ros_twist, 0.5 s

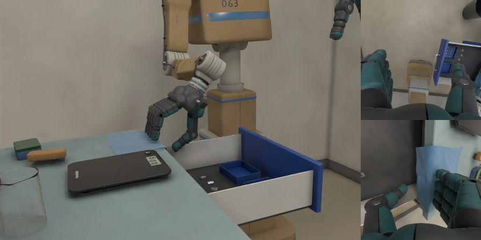R 434 -458 851, 0 -62 -79, -1 -79 62, 68, tips 0 -48 180, 43 46 184, 14 46 184, -14 46 184, -43 46 184. L 690 31 1147, 4 3 -100, 13 -99 -2, 156, tips 0 97 180, 43 -93 183, 14 -93 183, -14 -93 183, -43 -93 183. Camera 1357 -710 1144, -92 30 -25, 33 94 -6

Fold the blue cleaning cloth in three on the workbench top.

right_twist: {linear: {x: -0.001, y: 0.000, z: -0.023}, angular: {x: 0.00, y: 0.00, z: 0.00}}
right_gripper: {position: 0.068}
right_thumb: {thumb_x: 0.000, thumb_y: 0.000, thumb_z: 0.000}
right_index: {index_x: 0.000, index_y: 0.000, index_z: 0.000}
right_middle: {middle_x: 0.000, middle_y: 0.000, middle_z: 0.000}
right_ring: {ring_x: 0.000, ring_y: 0.000, ring_z: 0.000}
right_little: {little_x: 0.000, little_y: 0.000, little_z: 0.000}
left_twist: {linear: {x: -0.002, y: 0.002, z: 0.001}, angular: {x: 0.00, y: 0.00, z: 0.00}}
left_gripper: {position: 0.156}
left_thumb: {thumb_x: 0.000, thumb_y: 0.000, thumb_z: 0.000}
left_index: {index_x: 0.000, index_y: 0.000, index_z: 0.000}
left_middle: {middle_x: 0.000, middle_y: 0.000, middle_z: 0.000}
left_ring: {ring_x: 0.000, ring_y: 0.000, ring_z: 0.000}
left_little: {little_x: 0.000, little_y: 0.000, little_z: 0.000}
